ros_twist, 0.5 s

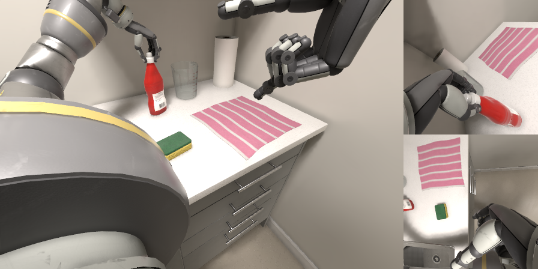R 386 215 311, -56 69 -46, 48 -19 -86, 61, tips 13 -11 103, 13 89 104, 5 37 63, -9 34 56, -18 33 50. L 411 693 207, 2 4 -100, -100 0 -2, 21, tips 13 -23 104, 18 -55 105, 3 -58 106, -10 -50 102, -23 -51 92. Camera 242 74 359, 41 68 -61, 86 -52 0

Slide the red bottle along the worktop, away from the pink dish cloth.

right_twist: {linear: {x: 0.056, y: 0.162, z: 0.079}, angular: {x: 0.22, y: 2.16, z: -1.32}}
right_gripper: {position: 0.061}
right_thumb: {thumb_x: 0.000, thumb_y: 0.000, thumb_z: 0.000}
right_index: {index_x: 0.000, index_y: 0.000, index_z: 0.000}
right_middle: {middle_x: 0.000, middle_y: 0.000, middle_z: 0.000}
right_ring: {ring_x: 0.000, ring_y: 0.000, ring_z: 0.000}
right_little: {little_x: 0.000, little_y: 0.000, little_z: 0.000}
left_twist: {linear: {x: 0.000, y: 0.000, z: 0.000}, angular: {x: 0.00, y: 0.00, z: 0.00}}
left_gripper: {position: 0.006}
left_thumb: {thumb_x: 0.000, thumb_y: 0.000, thumb_z: 0.000}
left_index: {index_x: 0.000, index_y: 0.000, index_z: 0.000}
left_middle: {middle_x: 0.000, middle_y: 0.000, middle_z: 0.000}
left_ring: {ring_x: 0.000, ring_y: 0.000, ring_z: 0.000}
left_little: {little_x: 0.000, little_y: 0.000, little_z: 0.000}
